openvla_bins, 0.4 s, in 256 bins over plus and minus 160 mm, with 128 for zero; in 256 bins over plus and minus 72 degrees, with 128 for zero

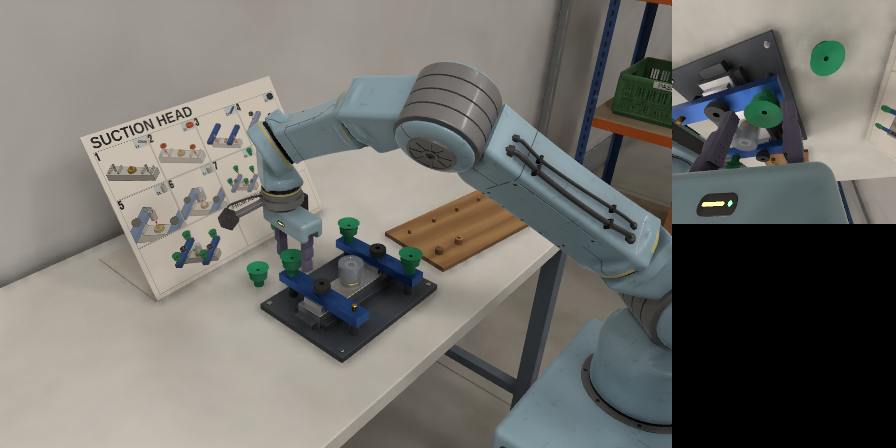R -87 41 1028, 0 85 52, -66 -39 64, 54. Base. Camera 1535, 0 -85 -53

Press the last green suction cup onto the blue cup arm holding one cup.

110 104 134 128 154 144 192 128 128 128
